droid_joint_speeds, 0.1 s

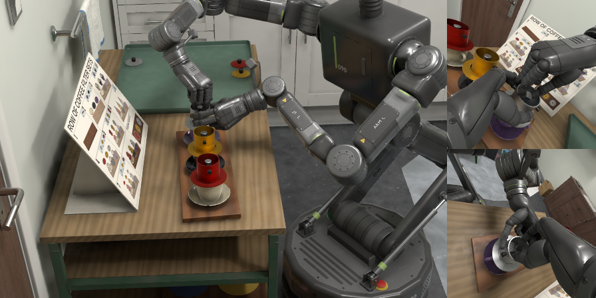R joints 114 47 -104 83 136 -79 -78, 503 -200 144, 0 -1 -100, -32 95 -1, 5, tips 13 32 124, 16 59 125, 7 44 69, -10 40 61, -21 40 55. L joints 60 1 -73 105 -10 -76 136, 504 -198 120, 40 -82 -41, -90 -43 0, 51, tips 16 -12 124, 25 -78 125, 6 -78 125, -10 -43 56, -22 -42 51. Torso joints 181. Base. Camera 1378 1207 1099, -47 -69 -56, -82 57 -2

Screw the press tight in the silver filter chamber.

[0.52, 0.44, -0.50, 0.90, -0.81, 1.23, 2.25, 1.00, 0.000, 0.000, 0.000, 0.000, 0.000, 0.000, 0.000, 0.000, 0.000, 0.000, 0.000, 0.000, 0.000, 0.000, 0.000, 0.01, 0.00, 0.01, 0.01, 0.01, -0.01, -0.01, 0.63, 0.000, 0.000, 0.000, 0.000, 0.000, 0.000, 0.000, 0.000, 0.000, 0.000, 0.000, 0.000, 0.000, 0.000, 0.000, -0.006, 0.000, 0.000, 0.00]
